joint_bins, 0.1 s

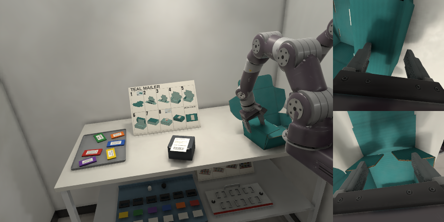R joints 0 40 19 95 1 26 -93, 464 -186 100, -1 0 -100, -100 -5 1, 93. L joints -6 34 39 80 44 31 -32, 462 66 90, 1 -37 -93, -2 93 -37, 71. Torso joints 809. Base. Camera -391 717 659, 89 -19 -41, -25 -96 -9

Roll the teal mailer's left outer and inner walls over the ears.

128 129 128 127 128 127 128 255 128 129 128 128 128 128 129 192 128 128 128 128
